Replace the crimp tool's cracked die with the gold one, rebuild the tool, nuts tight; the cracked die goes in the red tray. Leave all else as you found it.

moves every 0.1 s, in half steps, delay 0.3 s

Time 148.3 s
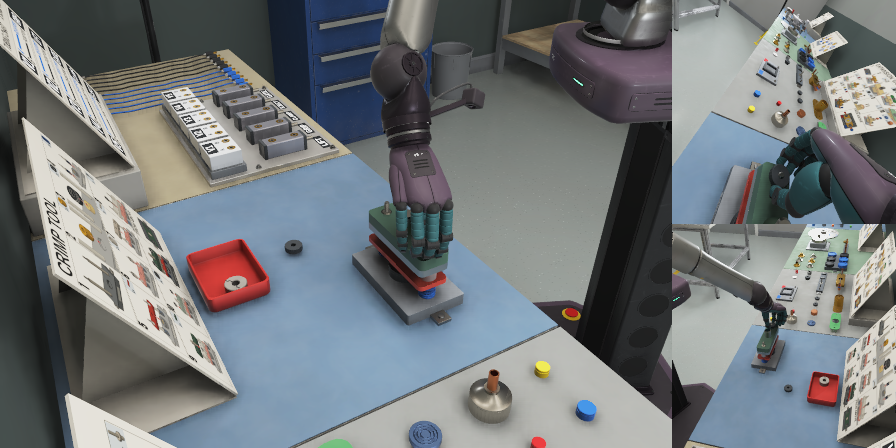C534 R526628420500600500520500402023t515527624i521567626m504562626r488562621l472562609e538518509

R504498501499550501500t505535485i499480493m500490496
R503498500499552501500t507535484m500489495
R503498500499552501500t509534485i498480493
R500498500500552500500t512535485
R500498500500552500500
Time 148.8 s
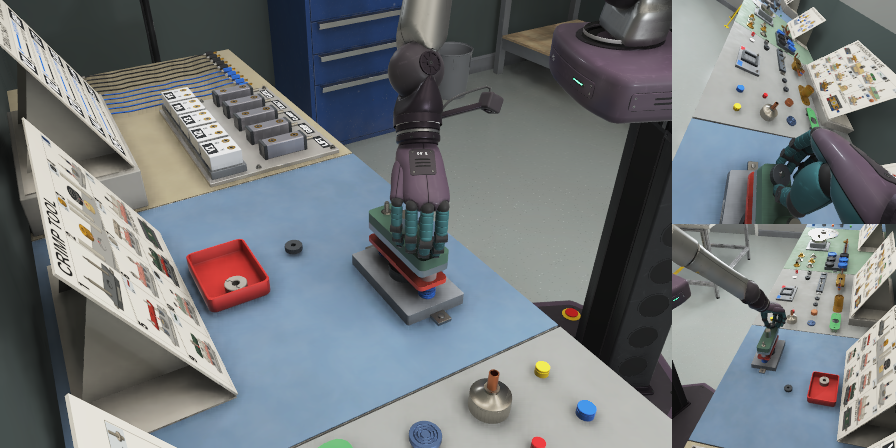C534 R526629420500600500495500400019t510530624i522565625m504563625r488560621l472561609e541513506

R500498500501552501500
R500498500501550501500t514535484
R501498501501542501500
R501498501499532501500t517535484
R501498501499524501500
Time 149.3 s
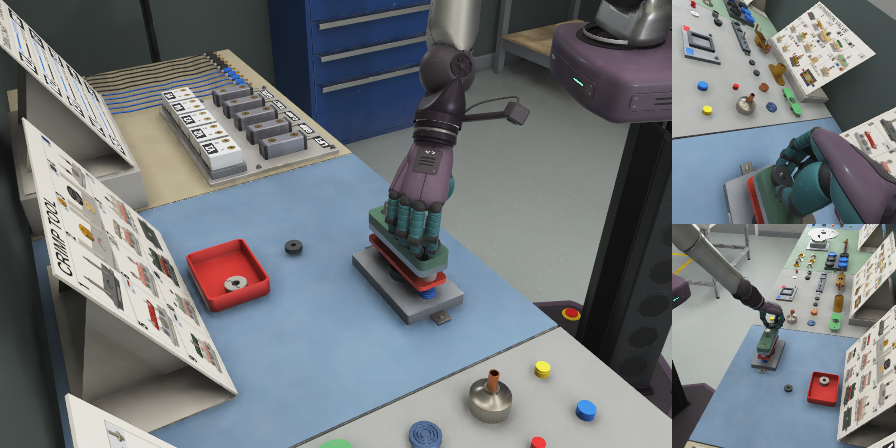C534 R527629420500600500460500409018t507531623i521564625m503564625r488560621l472561609e547505496

R501498501500520500500
R500498500501518501500t519535484
R500498500501518501500
R501498501500520500500t520535484
R503498500500520500500
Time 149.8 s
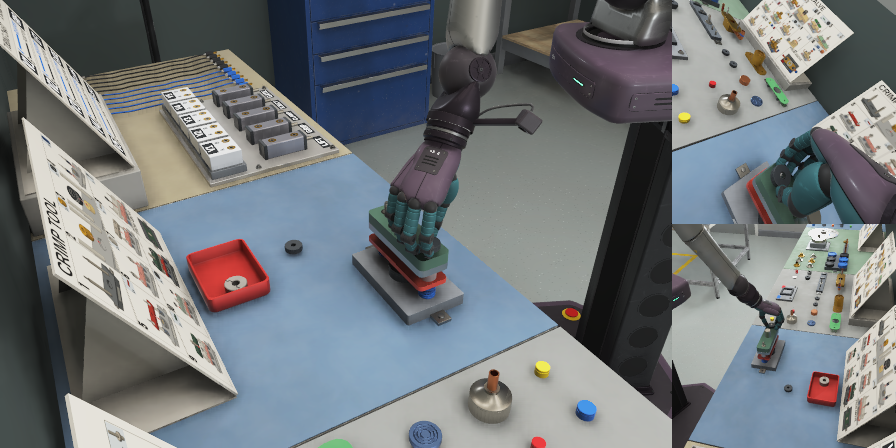C534 R527629420500600500441500419018t507531623i521564625m503564625r488560621l472561609e553500486

R504498498500518500500t520536483
R504498498500518500500i498479492m501491496
R504498498500518500500
R504498498500520500500t521536483
R501498501500494500500
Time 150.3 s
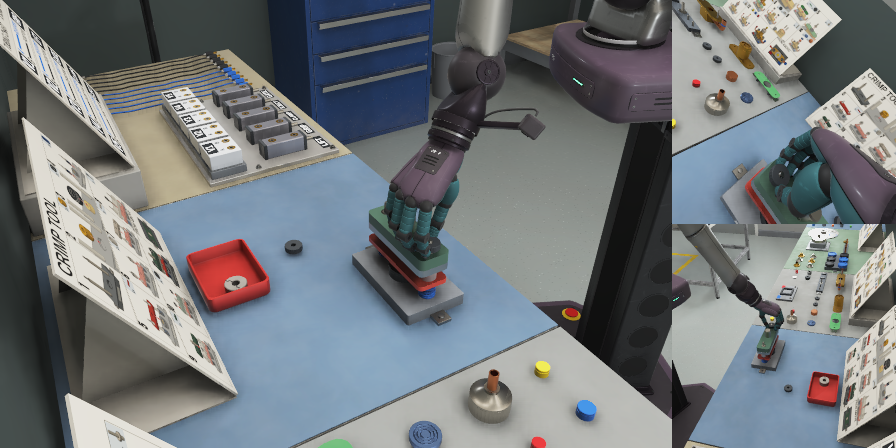C534 R526629420500600500432500427017t508531623i522565625m503561624r488560621l472561609e556498481

hold
Rm500496498
Rt517534482i499477491m500499500
Rt516534483m500501501
Rt509518493i499488496
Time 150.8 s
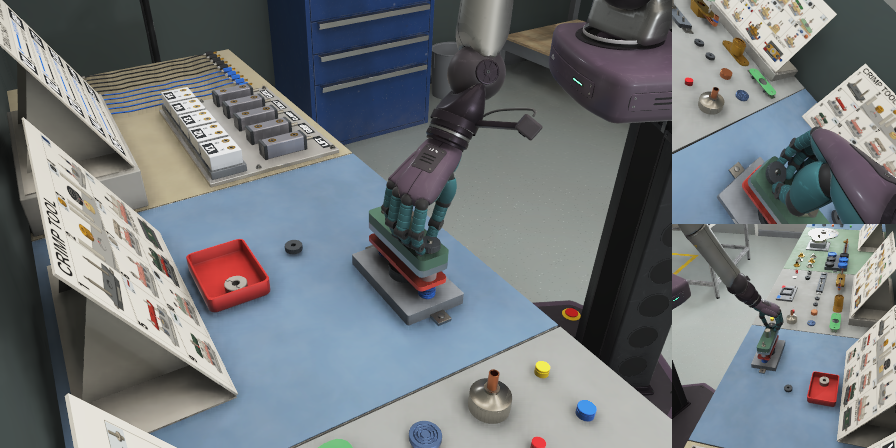C534 R525629422500600500431500428013t514532624i521566626m504555622r488560621l472561609e556498481

R511496491t499500500i500499500m500499499
R511490491t500498500i500502500m500501499r500502500l500502500
R510482492500500500500t502497500i501504500m500504500r500505500l500505500
R504466498500502500500t503490500i501510500m500512501r500513500l500511500
R496448504500506500500t504483500i500515500m500520502r500518500l500518500
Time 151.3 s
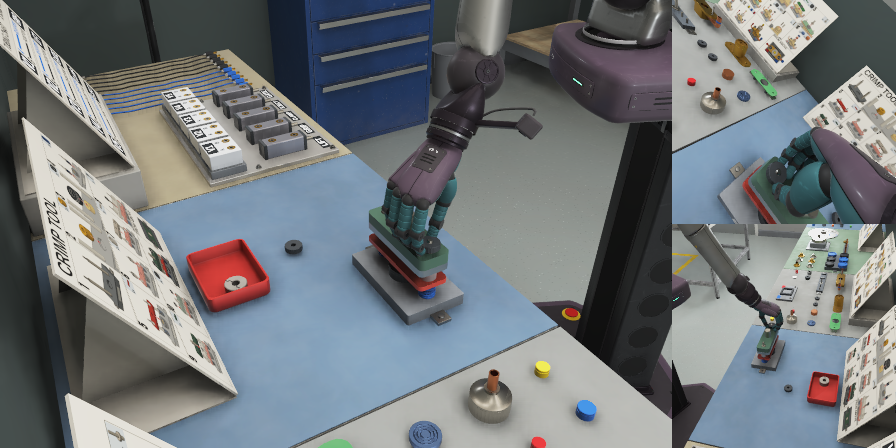C534 R526628421500600500431500427018t512529624i520568626m504557622r488560621l472562609e556498481

R475438518500508500500i500508500m501521502
R451440537500510500500t501493500m500511501l500509499
R425456553500512500500t499500500m500502500
R404480567500516500500m500499500r500501500l500501500
R395504575499516499500
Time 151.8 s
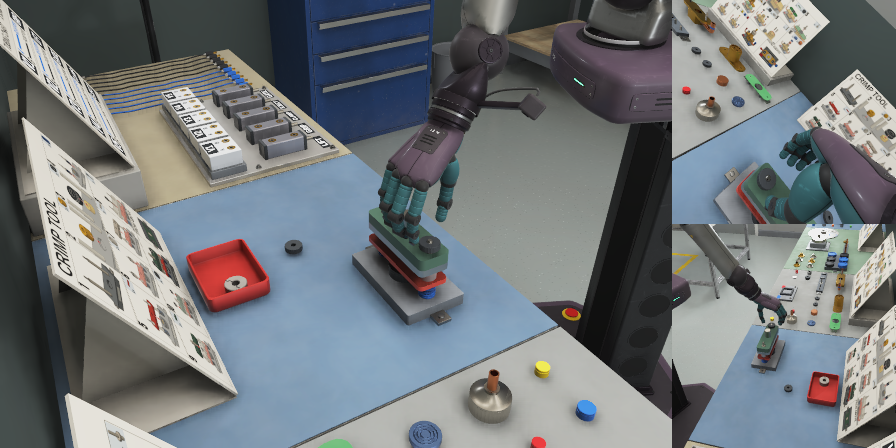C534 R524620421500600500429500429053t516512624i521581626m504580625r488579621l472580609e562492481

R392524578500516500500
R392536578500516500500
R395546575500516500500
R396554573500518500500
R402564570500518500500
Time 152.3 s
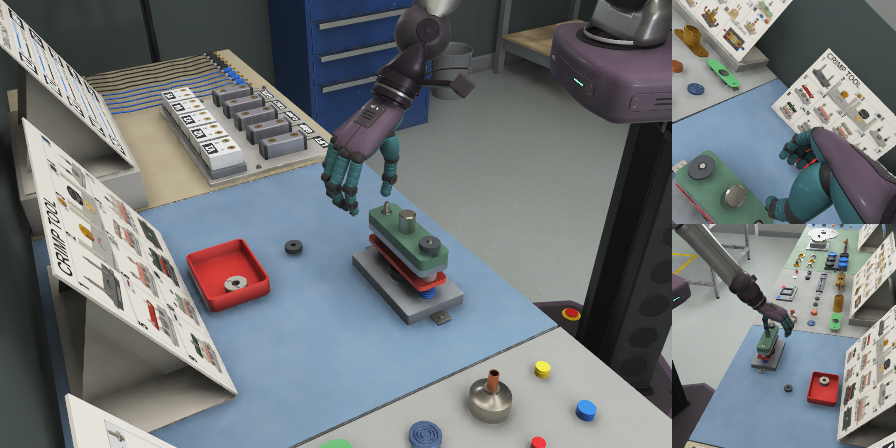C534 R501619437500600500421500438052t515514624i521580626m504580625r488580621l472582609e557495491

R413574564499516501500
R428580553499514501500
R445580540499512501500
R463576526501512501500
R478564518501510501500
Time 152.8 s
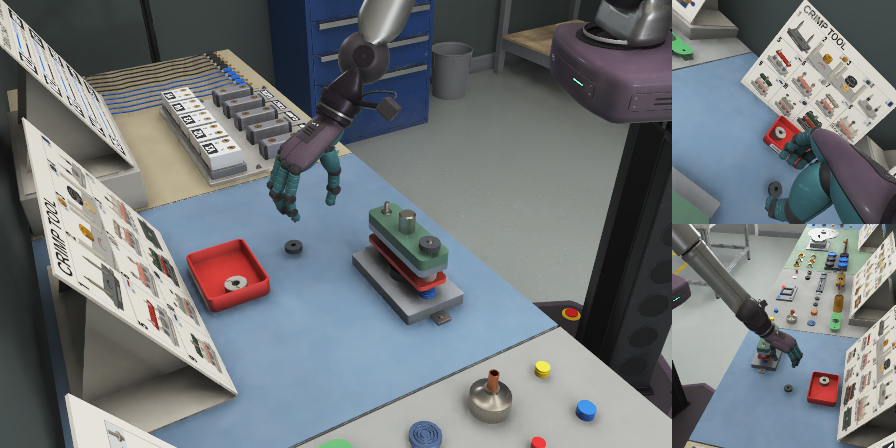C534 R483632449501600500415501447052t515514624i521580626m504580625r488580621l472582609e546505496

R489552509
R497534506499504501500
R500518503
hold
hold
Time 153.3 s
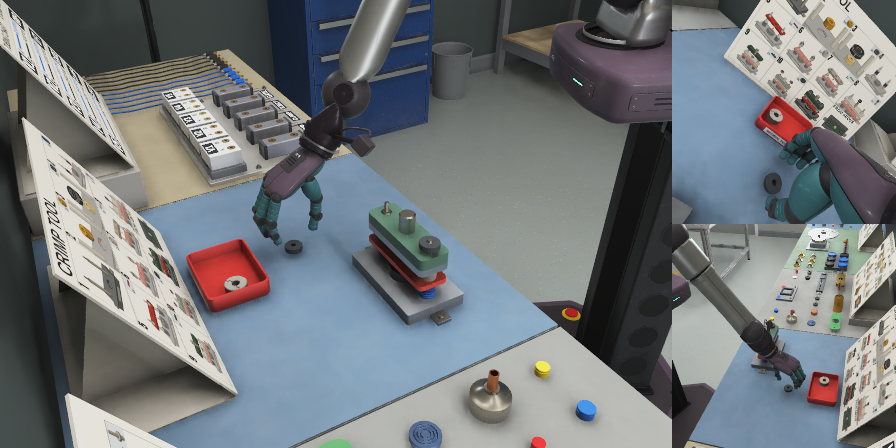C534 R476647454501600500411500454052t515514624i521580626m504580625r488580621l472582609e537520498

hold
R500498503t501504500i500498499r500497500l500497500
R499500504t501516498i500491499m500496500
R499514507t501506500i500497500m500499500
R499528507501502501500t501517497i500490499m500494499
R499532507t499493501i500502500m500499500
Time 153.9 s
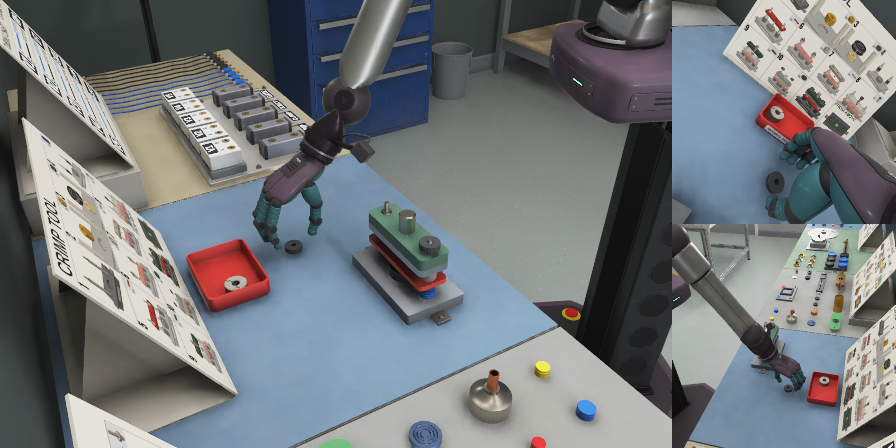C534 R475648454500600500411500454044t515519624i521577625m504579625r488578621l472580609e536521499

R499528504t499492501
R500516503500500500500m500501501
hold
hold
hold
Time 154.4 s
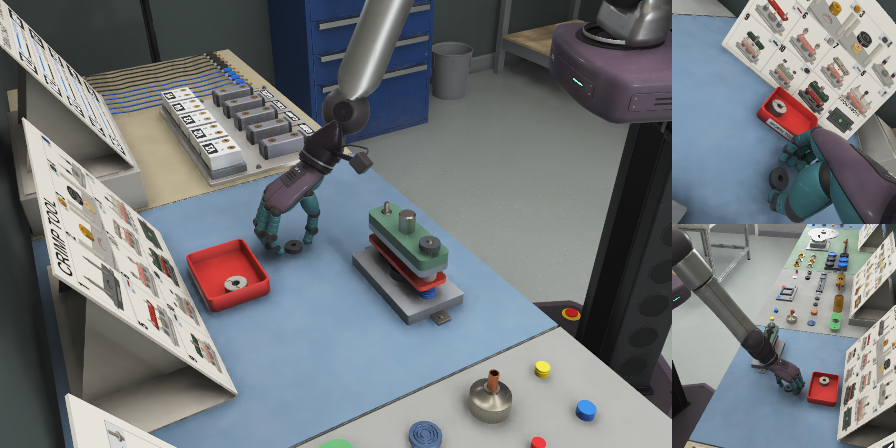C534 R475653455500600500411500455042t515519624i521576625m504576625r488577621l472579609e534526499

Rt500505500i500496500m500495500r500495500l500495500
R500500503
Rt500505500i500496500m500495500r500495500l500495500
Rt500504500i500496500m500495500r500496500l500495500
Rt500504500m500495500r500496500l500495500
Rt500504500i500496500m500495500r500496500l500495500
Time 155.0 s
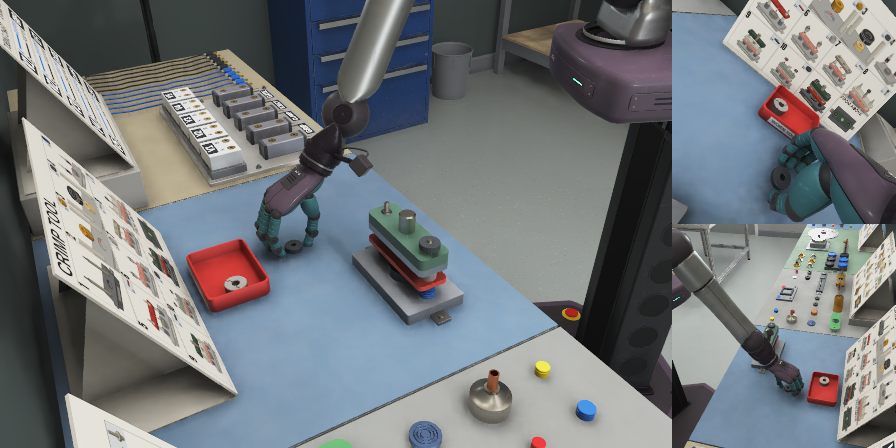C534 R475654455500600500411500455034t515523624i521572625m504571625r488572621l472574609e534526499

Rt500504500i500496500m500495500r500496500l501495500
Rt500501500m500495500r500496500l501495500
Rt500499500i500496501m500500499r500496500l500495500
Ri500496500r500496500l500495500
Ri500495500r500496500l500495500
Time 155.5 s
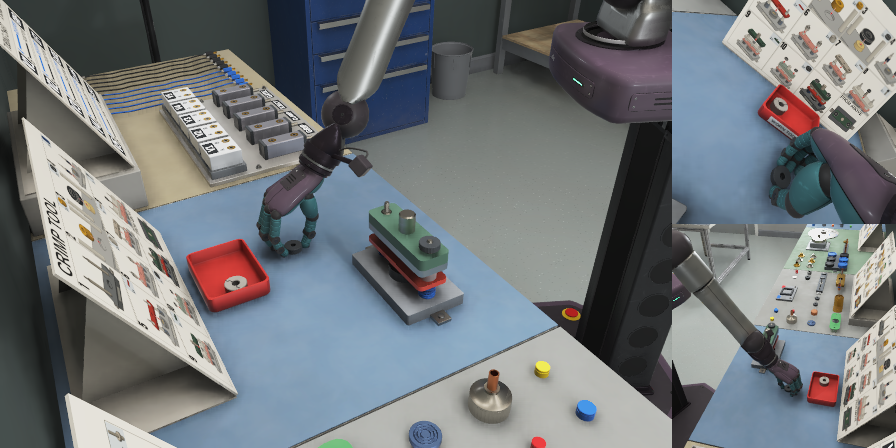C534 R475654455500600500411500455025t515526625i521567625m504565626r488566621l473566609e534527499

Rt501507499i500498499m500497500r500496500l500498500
Rt501513497i500496498m500496499
R501496501t502517496i500494498m500495499
R501486501t501513497m500496499
R506472500t500509498i499494498m500497499
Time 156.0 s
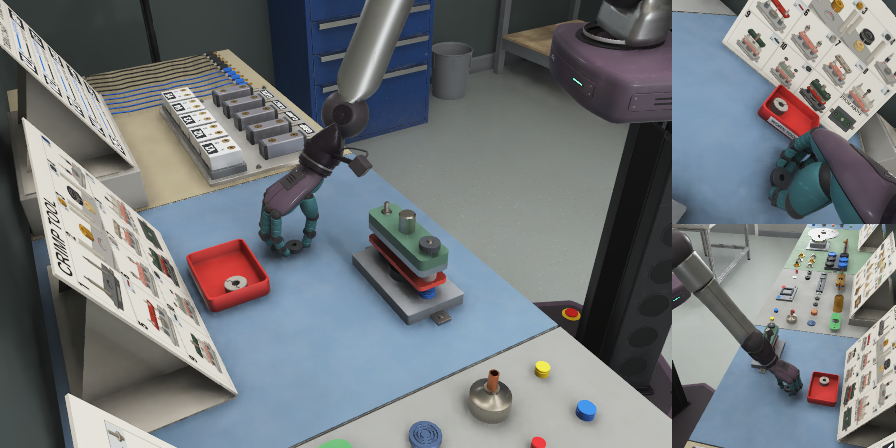C534 R475654455500600500411500455023t515526624i521565625m504564625r488560621l472561609e534527499

R515454498m500496499
R529440494
R548426489e537430495
R566418484e546418493
R584414479e557412487
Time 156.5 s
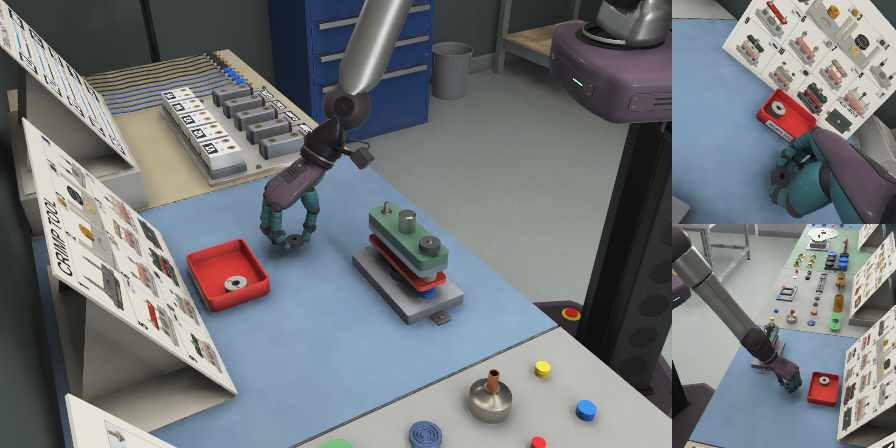C534 R476649455500600500411500455023t515527624i521565625m503564625r488559621l472561609e535523499

R595414478t500511497e565408478
R601418475t500512497i500492498m501496498e572412474
R601424475t501513496m501495498e575418473
R595436478e572430474
R588448480t501513497e567442477
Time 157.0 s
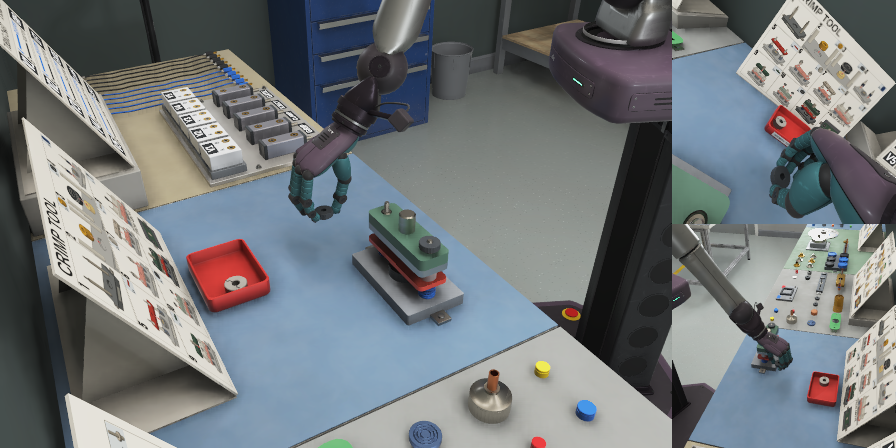C534 R491632451500600500411500455022t515528624i521565625m503564625r488559621l472561609e545506497

R576466485e550460480
R563484487t500510497i500493498e532476486
R543502491t500508498i500494499m500496499e509494490
R525514496e493506496
Rt500509498e489510498
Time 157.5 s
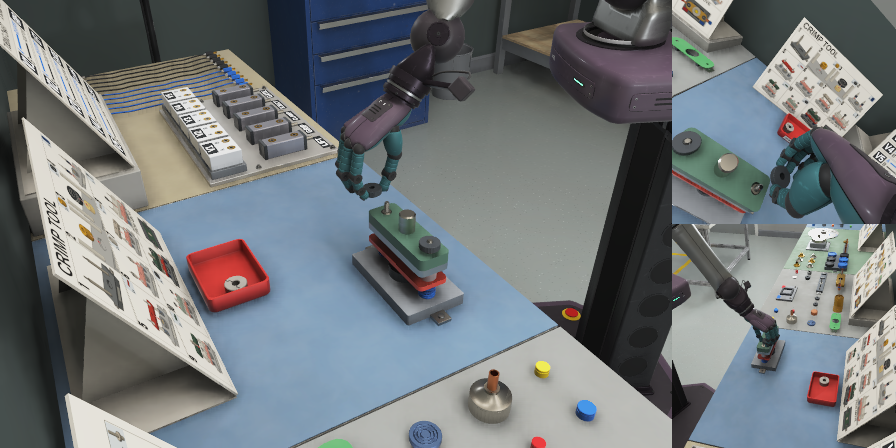C534 R509621446500600500411500455022t515528624i521565625m504564625r488559621l472561609e560492493

hold
R501500501
hold
hold
hold
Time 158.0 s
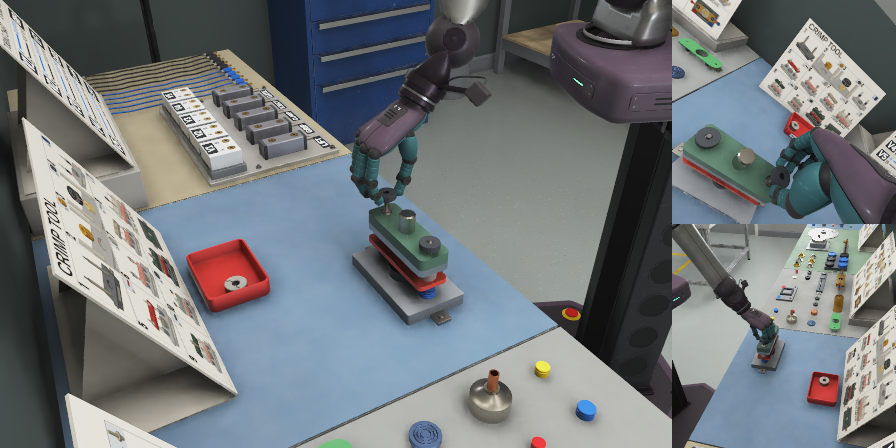C534 R513623445500600500411500455023t515527624i521565626m504564625r488559621l472561609e560492491

R502500504
R502504504
R502508504
R503512503
R501512501
R501512501
R501512501
R503510503
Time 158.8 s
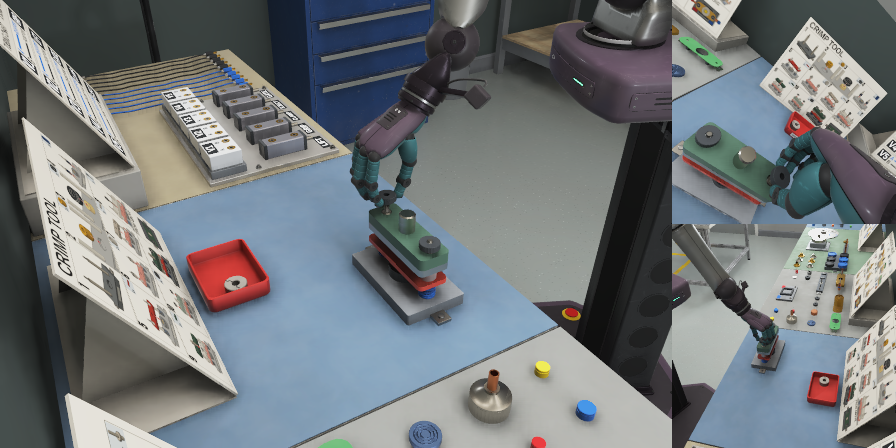C534 R513624445500600500411500455023t515527624i521565626m504564625r488559621l472561609e559493492

hold
hold
hold
Rt501505499i500497499m500498499
R501498501t500499500i500499500m500499500
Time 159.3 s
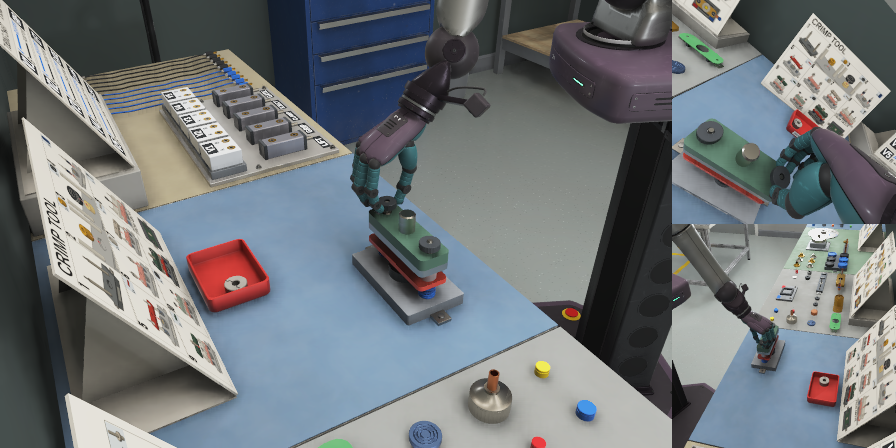C534 R513627445500600500411500455023t515527624i521565626m504564625r488559621l472561609e556495492

Rt500498500i500502500m500502500r500502500l500502500
R500498506t500496500i500504500m500504500r500505500l500505500
R503496527i500504500m500504500
R499496545t500499500i500503500m500504500r500506500l500506500
R482496532r500507500l500508500
R467500500r500505500l500506500
R483500453
R517500421
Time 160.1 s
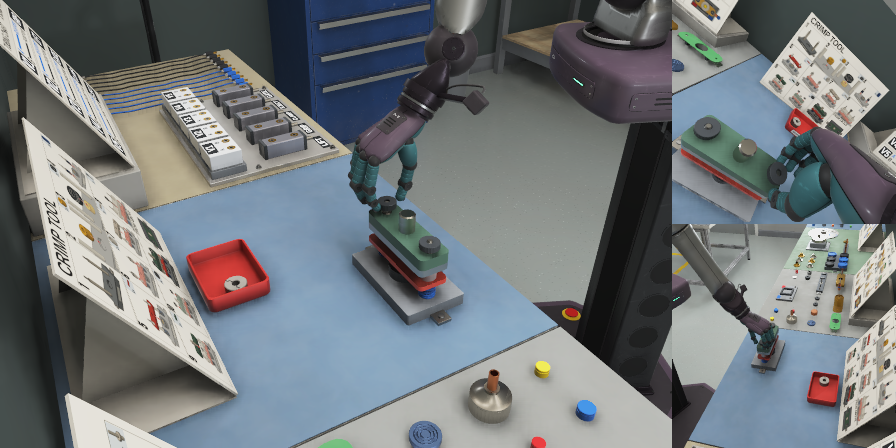C534 R513626449500600500411500455033t515523624i522572626m504569625r488566621l472568609e556495496

R560498422t500501500
R579496439t507506500
R555498496t504506500
R515498546t501502500
R474500582i499500500
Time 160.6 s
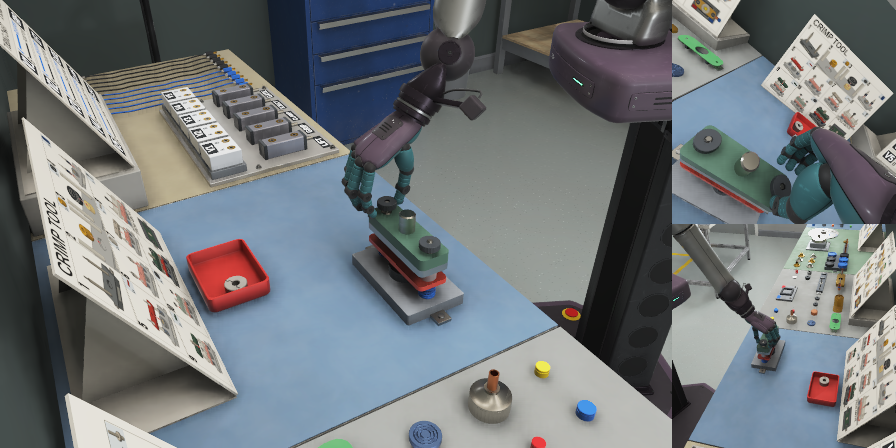C534 R513627441500600500411500454036t512519625i522570626m504570625r488570621l472572609e557495487

R454502593
R447504562r499495500
R448502515m500494499r500499500
R478500459i500495499m500498500
R516498423
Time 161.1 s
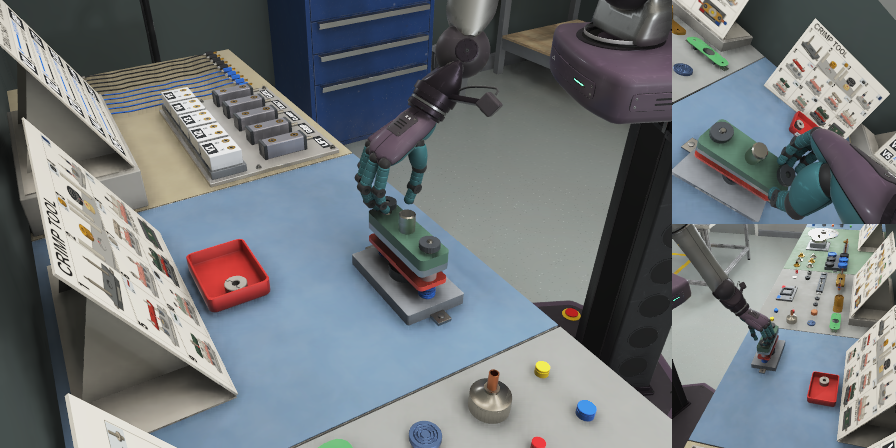C534 R516626446499600500411500454035t515524624i521572626m504575626r488571621l472572609e557494492

R558498421i500499500m500501500
R579496439t507505500e524492449
R554498494t504505499i500501500e510492498
R515498546t501501500e491496543
R473500584e480502573
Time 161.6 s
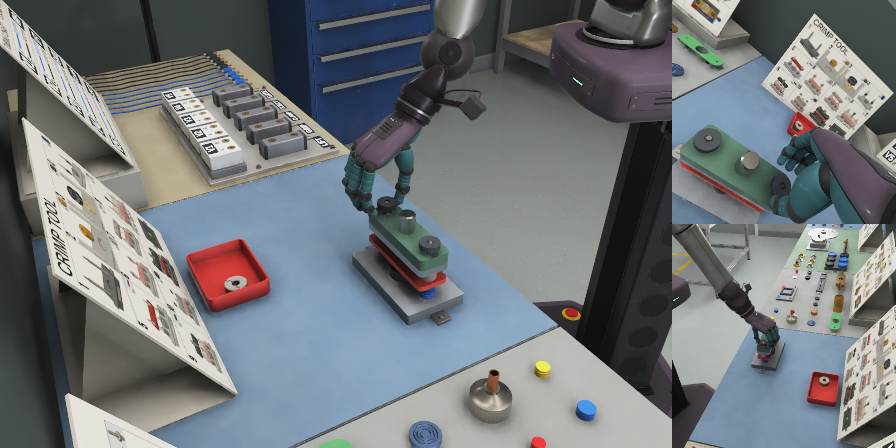C534 R515627439500600500411500454033t514522625i521569625m504570625r488570621l472572609e559494483

R452502594t499500500e477506579
R447504562m500497499r499495499
R448502515i499497500m500494499r500499500
R479500457m500498500
R516498423
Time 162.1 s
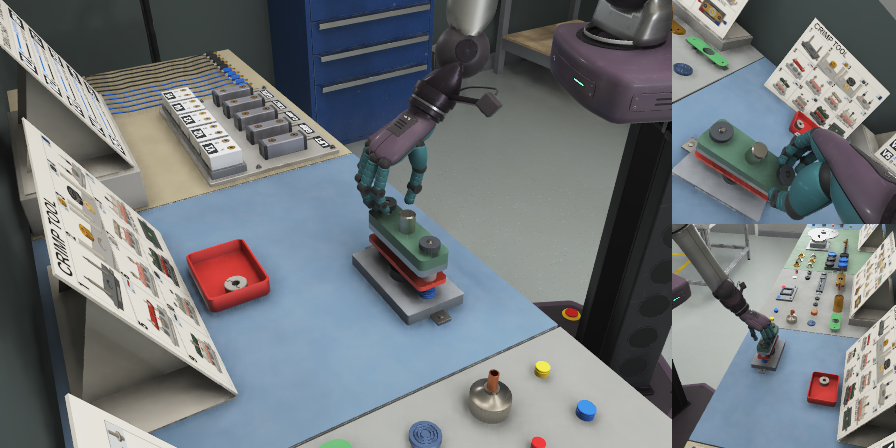C534 R514627448500600500411500454035t515524624i522575626m504572626r488571622l472572609e556494495

R561498420m500501500
R579496439t507505500
R554498494t505506500
R514498547t501501500
R473500584
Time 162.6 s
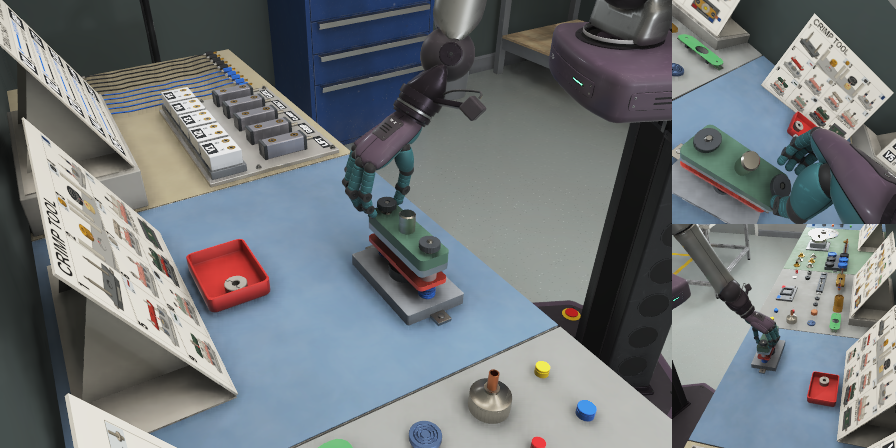C534 R515627439500600500411500454033t513522624i521570626m504570625r488570622l472572609e559494483

R454502593
R447504562m499497499r499495499
R447502517m499494498
R478500459i500495499m500498500
R514498421i500499499r500501500
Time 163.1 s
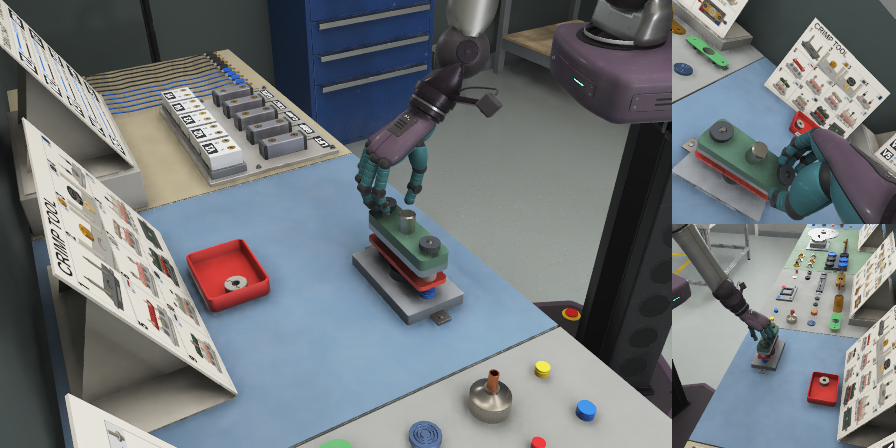C534 R516627446499600500411500454035t515524624i521572626m504575626r488571622l472572609e558494491

R560498419
R579496439i500501500
R556498494t504506500
R514498547t501502500
R473498584
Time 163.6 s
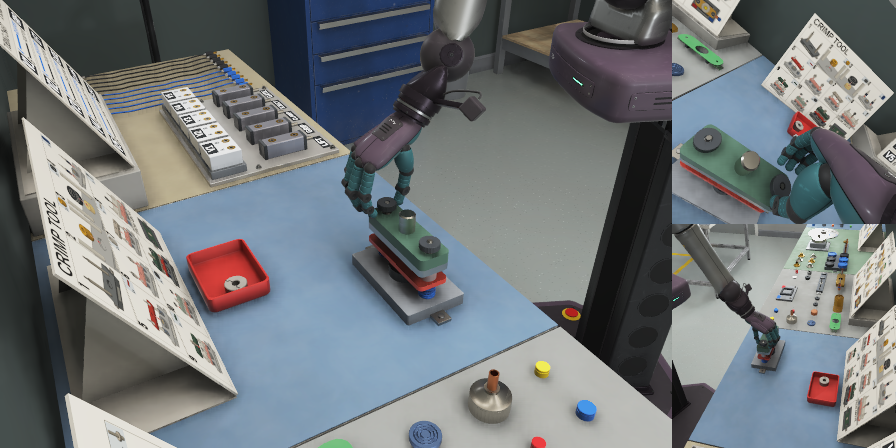C534 R515627439500600500411500454033t514521625i521569625m504569625r487571621l472572609e560494482

R452500594m500501500r499496500
R445504564r500495500
R446502521m499494498r500499500
R460500494i499495500
Ri500499500m500499500
